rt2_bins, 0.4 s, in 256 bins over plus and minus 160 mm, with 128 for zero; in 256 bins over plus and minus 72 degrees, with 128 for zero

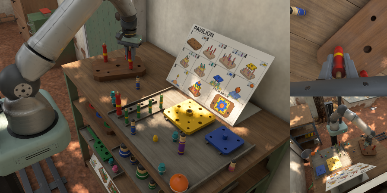R 566 224 960, 0 0 -100, -53 85 0, 21. Base. Camera -2 -743 1533, 46 67 -59, 83 -56 0

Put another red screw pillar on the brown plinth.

0 128 128 128 128 128 123 255 128 128 128
